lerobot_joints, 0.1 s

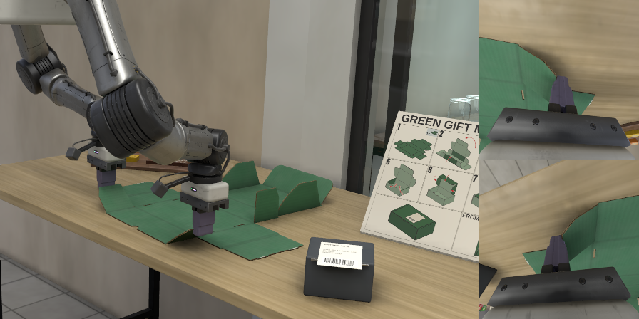R joints -6 46 -36 110 32 -76 33, 283 -302 48, 0 0 -100, -13 99 0, 0. L joints 23 30 -86 110 25 -83 90, 231 81 47, 0 1 -100, -13 99 1, 0. Torso joints 523. Base. Camera -423 -1490 532, 54 81 -24, 84 -54 4
{"right_j1.pos": -6.0, "right_j2.pos": 45.7, "right_j3.pos": -36.1, "right_j4.pos": 109.7, "right_j5.pos": 31.8, "right_j6.pos": -76.4, "right_j7.pos": 32.9, "right_grip.pos": 0, "left_j1.pos": 22.9, "left_j2.pos": 29.9, "left_j3.pos": -85.5, "left_j4.pos": 110.1, "left_j5.pos": 25.1, "left_j6.pos": -83.2, "left_j7.pos": 89.8, "left_grip.pos": 0, "t1.pos": 523.3, "forward.pos": 0.0, "left.pos": 0.0, "turn_left.pos": 0.0}

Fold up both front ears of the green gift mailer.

{"right_j1.pos": -5.5, "right_j2.pos": 44.2, "right_j3.pos": -37.0, "right_j4.pos": 114.1, "right_j5.pos": 30.4, "right_j6.pos": -80.9, "right_j7.pos": 35.9, "right_grip.pos": 0, "left_j1.pos": 24.6, "left_j2.pos": 26.5, "left_j3.pos": -85.6, "left_j4.pos": 111.2, "left_j5.pos": 26.5, "left_j6.pos": -86.9, "left_j7.pos": 91.6, "left_grip.pos": 1, "t1.pos": 523.4, "forward.pos": 0.0, "left.pos": 0.0, "turn_left.pos": 0.0}
